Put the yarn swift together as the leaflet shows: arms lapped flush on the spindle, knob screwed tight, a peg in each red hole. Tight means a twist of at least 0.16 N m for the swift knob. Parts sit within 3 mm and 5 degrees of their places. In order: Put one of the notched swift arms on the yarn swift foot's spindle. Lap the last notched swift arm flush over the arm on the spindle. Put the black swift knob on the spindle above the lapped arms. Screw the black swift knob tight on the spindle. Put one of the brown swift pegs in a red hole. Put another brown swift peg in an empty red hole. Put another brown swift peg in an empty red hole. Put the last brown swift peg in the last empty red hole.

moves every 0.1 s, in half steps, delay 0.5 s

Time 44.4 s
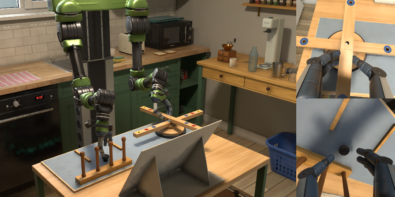C519 R451688617503599515521484597054t500464645i512535647m488535647e415654700 L524684704537584460424502435023t500521644i512480646m488480646e482670811

L478490482500498502500
L482498486
L488502492
L494506498
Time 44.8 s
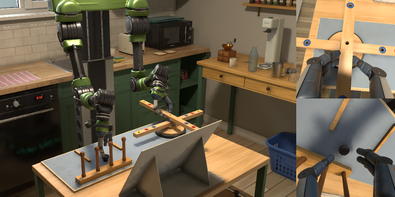C519 R451688617503599515521484597054t500464645i512535647m488535647e415654700 L523680703533587464424502435023t500521644i512480646m488480646e485670805

hold
L500504502
hold
hold
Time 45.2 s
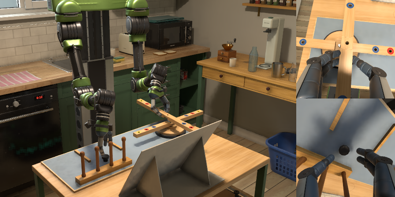C519 R451688617503599515521484597054t500464645i512535647m488535647e415654700 L520678700532588465425502434023t500521644i512480646m488481646e486670802

hold
hold
hold
hold
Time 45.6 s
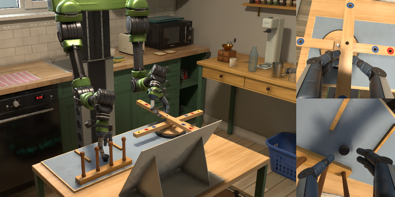C519 R451688617503599515521484597054t500464645i512535647m488535647e415654700 L519679700532588465425502434023t500521644i512480646m488480646e486670802

R498512504t500501500i500499500m500499500 L504500510498502498500
R496526504t500508499i500494499m500494499 L510502516496502494500
R496544504t500503500i500497500m500497500 L520504524492502492500
R496550502t500507499i500494499m500495499 L524506528490502492500
R498544502t500515497i500488498m500488498 L522510524490502492500
R498532502t500499500i500500501m500500501 L514512518
R500518502t500495501i500504501m500503501 L508512510496500496500
